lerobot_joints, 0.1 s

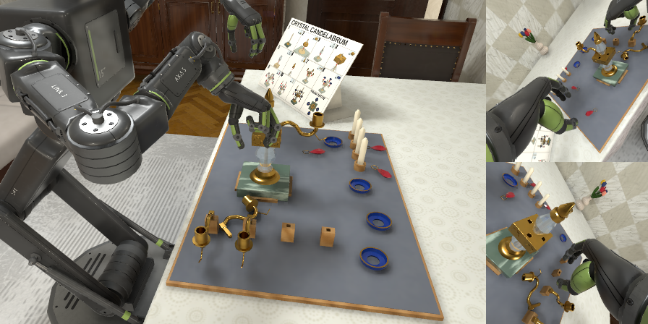R joints 78 41 -75 124 43 -95 58, 475 -141 201, 12 -24 -96, 97 22 7, 41, tips 15 19 124, 23 75 125, 6 75 125, -10 40 66, -21 40 59. L joints 142 64 -123 130 92 -59 41, 402 198 298, 0 0 -100, -91 42 0, 47, tips 15 -16 124, 24 -77 126, 6 -78 125, -10 -40 66, -21 -39 60. Torso joints 392. Base. Camera 549 -860 616, -11 83 -54, 99 14 1
{"right_j1.pos": 78.2, "right_j2.pos": 41.5, "right_j3.pos": -75.0, "right_j4.pos": 124.2, "right_j5.pos": 43.1, "right_j6.pos": -94.9, "right_j7.pos": 57.5, "right_grip.pos": 42, "right_thumb_x.pos": 14.9, "right_thumb_y.pos": 19.3, "right_thumb_z.pos": 124.4, "right_index_x.pos": 23.4, "right_index_y.pos": 74.7, "right_index_z.pos": 125.2, "right_middle_x.pos": 6.1, "right_middle_y.pos": 75.0, "right_middle_z.pos": 125.1, "right_ring_x.pos": -9.9, "right_ring_y.pos": 40.0, "right_ring_z.pos": 65.9, "right_little_x.pos": -21.4, "right_little_y.pos": 39.7, "right_little_z.pos": 58.7, "left_j1.pos": 141.5, "left_j2.pos": 63.9, "left_j3.pos": -123.1, "left_j4.pos": 129.6, "left_j5.pos": 91.6, "left_j6.pos": -58.6, "left_j7.pos": 41.1, "left_grip.pos": 49, "left_thumb_x.pos": 14.9, "left_thumb_y.pos": -15.7, "left_thumb_z.pos": 124.4, "left_index_x.pos": 23.6, "left_index_y.pos": -77.2, "left_index_z.pos": 125.6, "left_middle_x.pos": 6.0, "left_middle_y.pos": -77.6, "left_middle_z.pos": 125.0, "left_ring_x.pos": -10.0, "left_ring_y.pos": -39.9, "left_ring_z.pos": 66.0, "left_little_x.pos": -21.0, "left_little_y.pos": -38.7, "left_little_z.pos": 59.7, "t1.pos": 391.8, "forward.pos": 0.0, "left.pos": 0.0, "turn_left.pos": 0.0}

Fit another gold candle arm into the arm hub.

{"right_j1.pos": 75.8, "right_j2.pos": 44.8, "right_j3.pos": -77.5, "right_j4.pos": 128.2, "right_j5.pos": 38.6, "right_j6.pos": -90.4, "right_j7.pos": 53.3, "right_grip.pos": 43, "right_thumb_x.pos": 14.9, "right_thumb_y.pos": 19.2, "right_thumb_z.pos": 124.4, "right_index_x.pos": 23.3, "right_index_y.pos": 74.5, "right_index_z.pos": 125.5, "right_middle_x.pos": 6.0, "right_middle_y.pos": 75.6, "right_middle_z.pos": 125.0, "right_ring_x.pos": -9.9, "right_ring_y.pos": 40.2, "right_ring_z.pos": 65.3, "right_little_x.pos": -21.2, "right_little_y.pos": 39.7, "right_little_z.pos": 58.8, "left_j1.pos": 141.5, "left_j2.pos": 63.9, "left_j3.pos": -123.1, "left_j4.pos": 129.6, "left_j5.pos": 91.6, "left_j6.pos": -58.6, "left_j7.pos": 41.1, "left_grip.pos": 49, "left_thumb_x.pos": 14.8, "left_thumb_y.pos": -15.3, "left_thumb_z.pos": 124.3, "left_index_x.pos": 23.8, "left_index_y.pos": -77.7, "left_index_z.pos": 125.3, "left_middle_x.pos": 5.4, "left_middle_y.pos": -77.5, "left_middle_z.pos": 124.9, "left_ring_x.pos": -10.0, "left_ring_y.pos": -39.9, "left_ring_z.pos": 65.9, "left_little_x.pos": -20.8, "left_little_y.pos": -38.6, "left_little_z.pos": 59.7, "t1.pos": 391.8, "forward.pos": 0.0, "left.pos": 0.0, "turn_left.pos": 0.0}
